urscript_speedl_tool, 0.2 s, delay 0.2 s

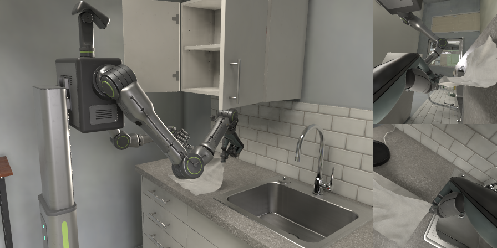R 192 464 1422, -34 94 -6, 73 30 61, 0, tips 17 47 149, 19 63 150, 7 53 78, -12 50 69, -26 49 63. L 26 468 1645, 78 37 -50, 29 49 82, 0, tips 12 -48 149, 20 -62 150, 8 -52 78, -12 -50 70, -26 -48 63. Camera 1530, 0 20 98, 100 0 0

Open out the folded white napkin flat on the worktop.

speedl(in_tool([-0.013, 0.134, 0.061, 0.12, -0.14, 0.05]), a=5) # right
rq_move(255) # right
set_thumb([0.000, 0.000, 0.000]) # right
set_index([0.000, 0.000, 0.000]) # right
set_middle([0.000, 0.000, 0.000]) # right
set_ring([0.000, 0.000, 0.000]) # right
set_little([0.000, 0.000, 0.000]) # right
speedl(in_tool([0.004, 0.106, 0.098, -0.56, 0.22, -0.29]), a=5) # left
rq_move(255) # left
set_thumb([0.000, 0.000, 0.000]) # left
set_index([0.000, 0.000, 0.000]) # left
set_middle([0.000, 0.000, 0.000]) # left
set_ring([0.000, 0.000, 0.000]) # left
set_little([0.000, 0.000, 0.000]) # left
